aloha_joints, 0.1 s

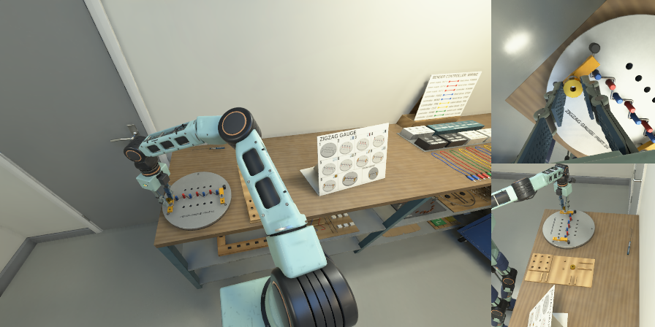R joints -5 66 63 80 -60 70 -168, 485 370 75, 0 0 -100, 88 -47 0, 27. Torso joints 441. Base. Camera 1 119 694, 71 -15 -69, -20 -98 0
[-0.081, 1.154, 1.095, 1.402, -1.046, 1.218, -2.938, 0.19, 0.441, 0.000, 0.000, 0.000]

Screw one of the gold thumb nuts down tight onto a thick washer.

[-0.080, 1.157, 1.091, 1.406, -1.049, 1.212, -2.936, 0.13, 0.441, 0.000, 0.000, 0.000]
